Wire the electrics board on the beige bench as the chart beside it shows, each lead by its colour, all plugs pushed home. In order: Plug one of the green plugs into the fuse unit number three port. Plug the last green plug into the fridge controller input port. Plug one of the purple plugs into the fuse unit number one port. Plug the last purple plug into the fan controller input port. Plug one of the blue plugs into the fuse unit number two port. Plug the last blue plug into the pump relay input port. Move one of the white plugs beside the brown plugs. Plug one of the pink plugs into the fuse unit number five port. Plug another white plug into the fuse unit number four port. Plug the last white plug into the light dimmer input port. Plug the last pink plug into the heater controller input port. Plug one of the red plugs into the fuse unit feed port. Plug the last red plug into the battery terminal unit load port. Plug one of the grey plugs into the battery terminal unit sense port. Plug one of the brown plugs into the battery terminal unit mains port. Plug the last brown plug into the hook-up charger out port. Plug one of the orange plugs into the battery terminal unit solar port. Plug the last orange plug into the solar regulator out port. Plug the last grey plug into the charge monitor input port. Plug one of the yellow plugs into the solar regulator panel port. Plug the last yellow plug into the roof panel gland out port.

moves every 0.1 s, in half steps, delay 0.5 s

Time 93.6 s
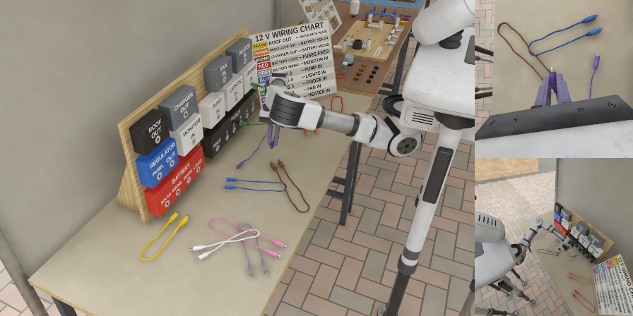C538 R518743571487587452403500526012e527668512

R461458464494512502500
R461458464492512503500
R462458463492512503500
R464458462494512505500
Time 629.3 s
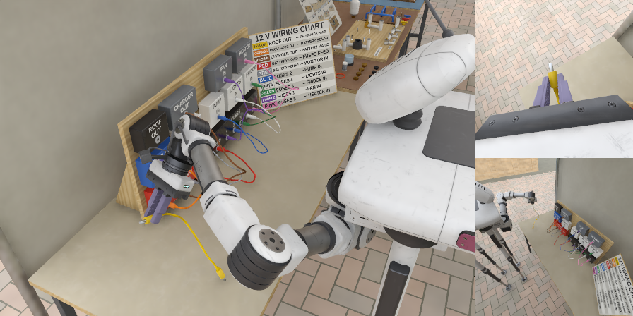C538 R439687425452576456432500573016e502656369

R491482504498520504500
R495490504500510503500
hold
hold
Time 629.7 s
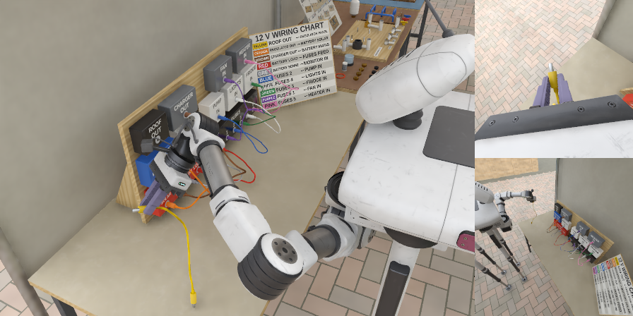C538 R436681426438572468454500589016e507657364

hold
hold
hold
hold
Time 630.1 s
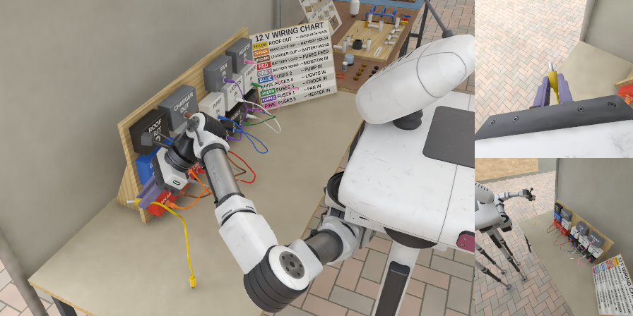C538 R434677427431569478468500595016e509660361

hold
hold
hold
hold
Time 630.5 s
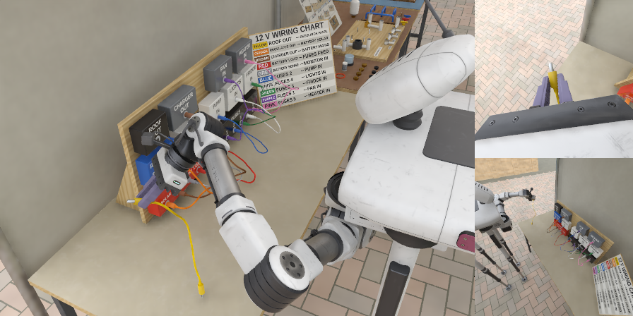C538 R435677427431569477468500595016e509660361

hold
hold
hold
hold
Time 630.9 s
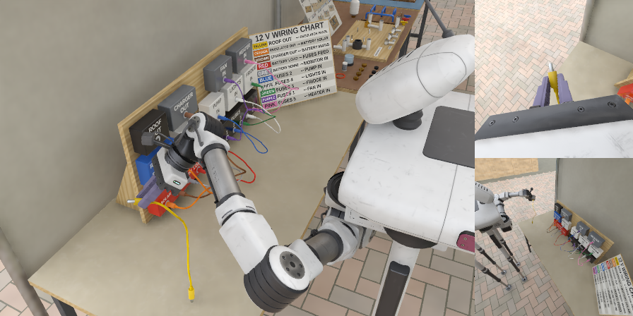C538 R435677427431569477468500595016e509660361

hold
hold
hold
hold
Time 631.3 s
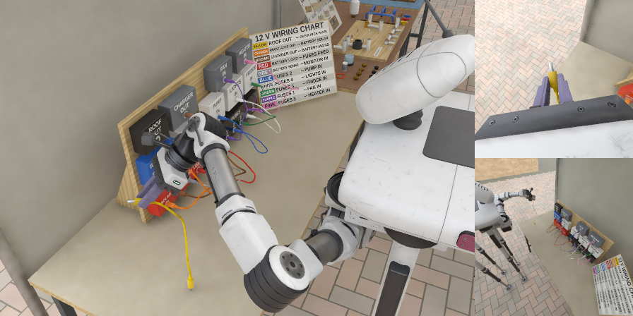C538 R435677427431569477468500595016e509660361

hold
hold
hold
hold
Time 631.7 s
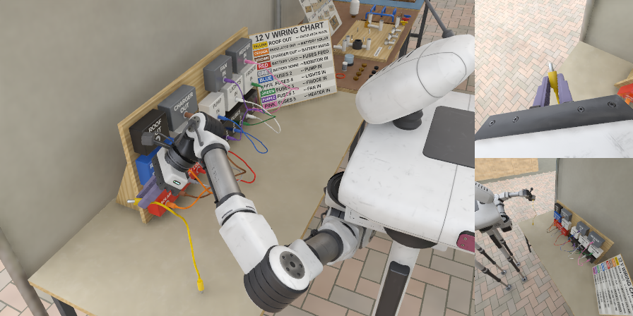C538 R435677427431569477468500595016e509660361

hold
hold
hold
hold
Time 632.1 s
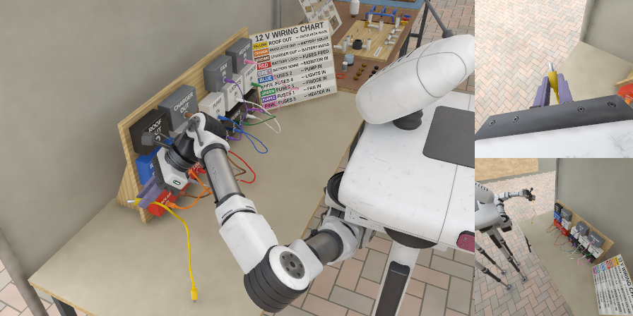C538 R435677427431569477468500595016e509660361

hold
hold
hold
hold
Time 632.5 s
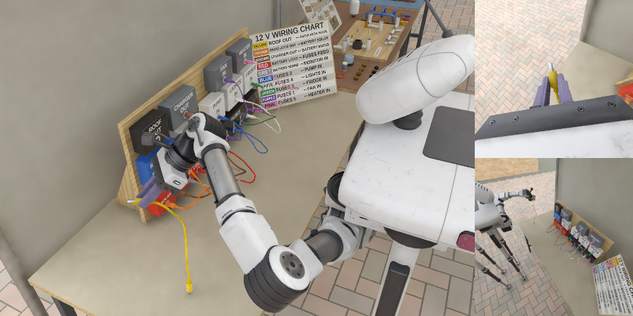C538 R435677427431569477468500595016e509660361

hold
hold
hold
hold
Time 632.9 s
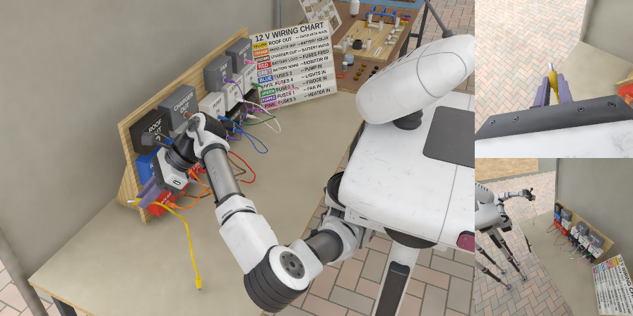C538 R435677427431569477468500595016e509660361

hold
hold
hold
hold
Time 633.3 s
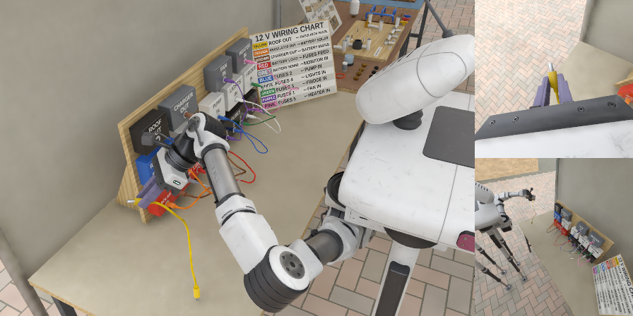C538 R435677427431569477468500595016e509660361

hold
hold
hold
hold
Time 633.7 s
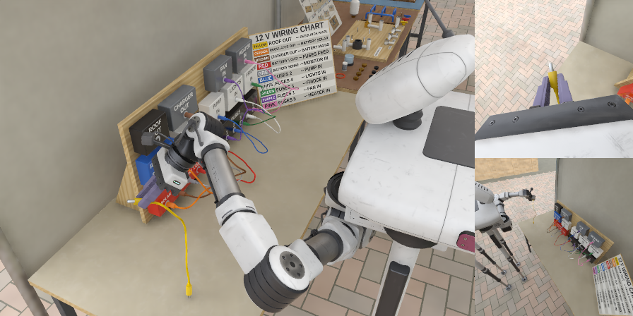C538 R435677427431569477468500595016e509660361

hold
hold
hold
hold
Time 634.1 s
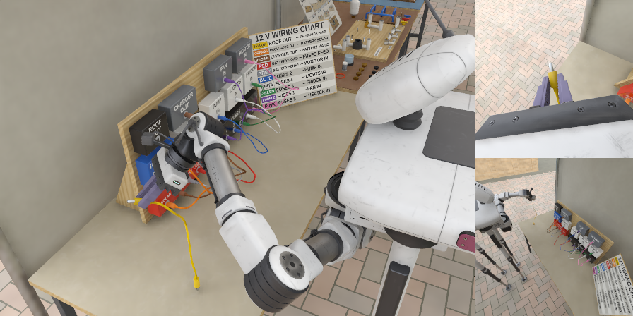C538 R435677427431569477468500595016e509660361

hold
hold
hold
hold
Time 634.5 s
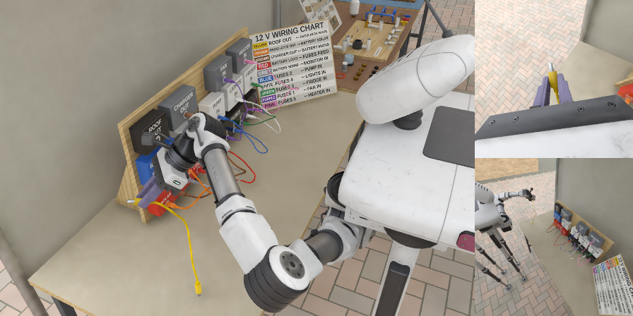C538 R435677427431569477468500595016e509660361

hold
hold
hold
hold
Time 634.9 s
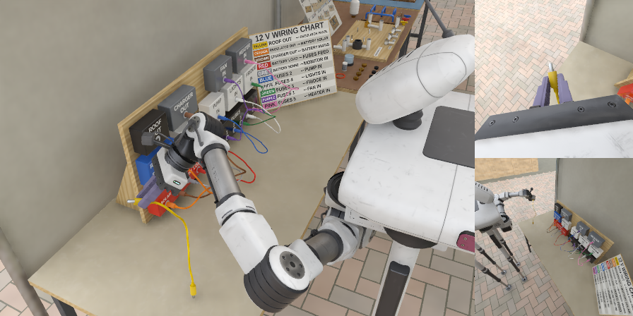C538 R435677427431569477468500595016e509660361

hold
R501508504502502499500
R506518511502506496500
R508530517501508494500
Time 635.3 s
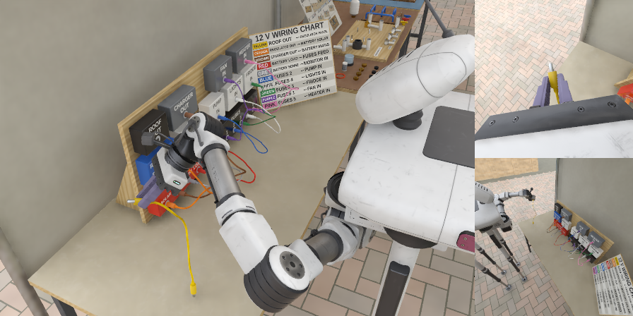C538 R435677427431569477468500595016e509660361

R510536520501508494500
R510538523502510496500
R508538524502510493500
R508538524502510493500
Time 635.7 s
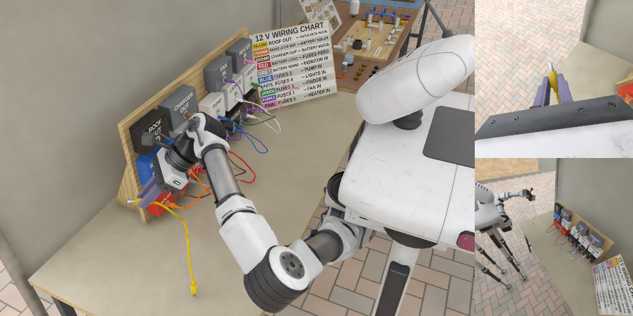C538 R435677428432569478469499595016e509661360

R508540524501510494500
R510540523501510494500
R511536524502512493500
R512532529502514493500
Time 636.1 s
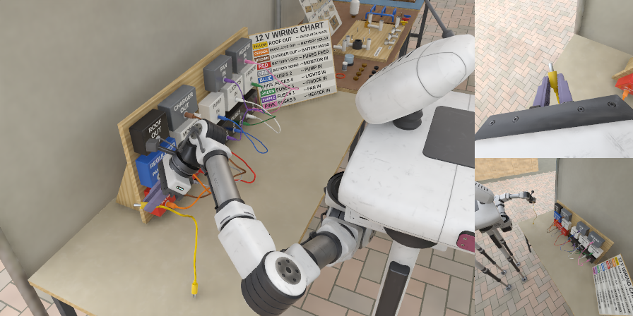C538 R437684432433572483475500597016e508664360

R511528532502514493500
R512528536504514495500
R513528538505516494500
R515528536505516494500
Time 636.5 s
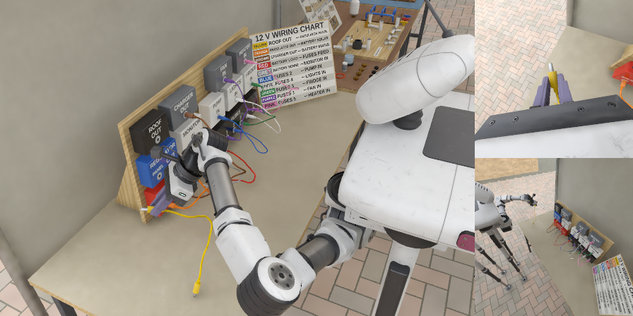C538 R438693437435575488482500598016e505668360

R515526536502516493500e482524506
R514526539502518493500
R513528538502518493500
R512528536502516493500
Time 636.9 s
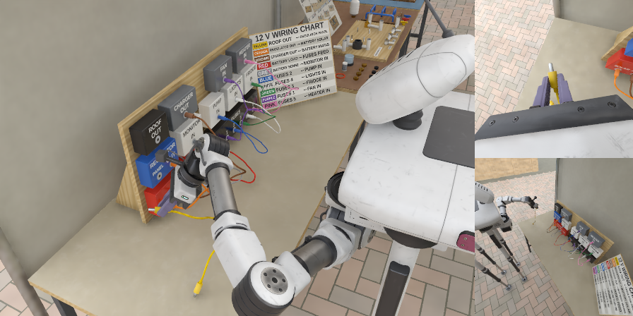C538 R441700444438578497492498600016e503671361

R512528536502516493500
R513526538502516493500
R513524540504516495500
R510518540504514495500
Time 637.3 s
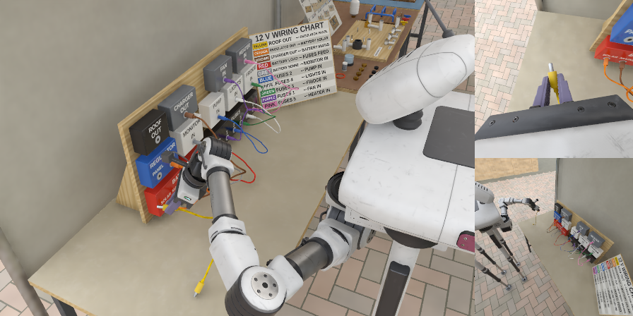C538 R445706453443582507507496600016e498677362

R508516541504512495500
R508516544502512493500
R506516545502512493500
R506514545504512495500
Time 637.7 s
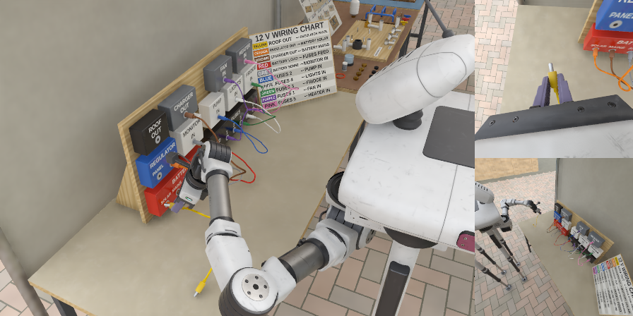C538 R447712460447584514517494598016e495680364

R506512545502512496500
R505512544502512496500
R505512544502512496500
R505512544504512495500
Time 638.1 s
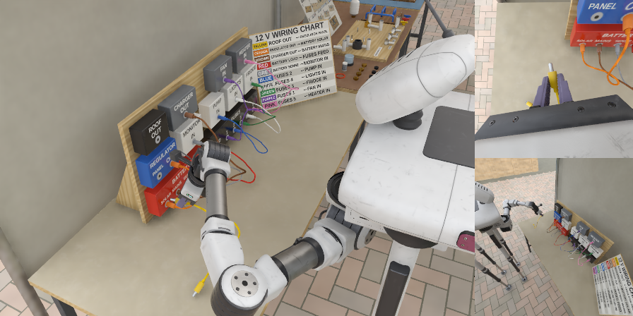C538 R449716469453586521526491596016e491682369

R500510543502510496500
R490510540500508497500e477512532
R480508537500506500500
R476508535500506500500
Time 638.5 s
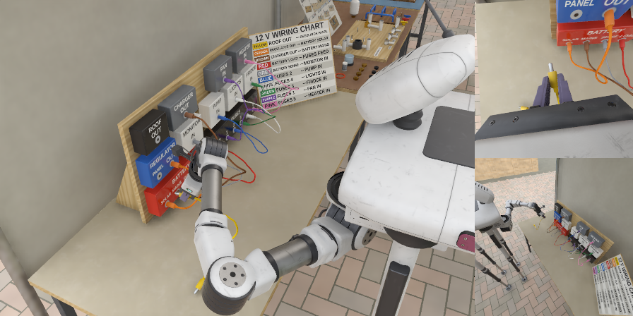C538 R450718478458587526534488593016e486684375

R475506534500506500500
R479504528
R486502521500502500500
R493500510
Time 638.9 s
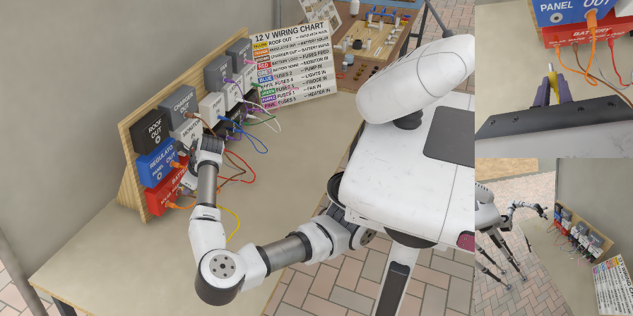C538 R450721488463588530541486590016e481686381

R498500504
hold
hold
R497500500
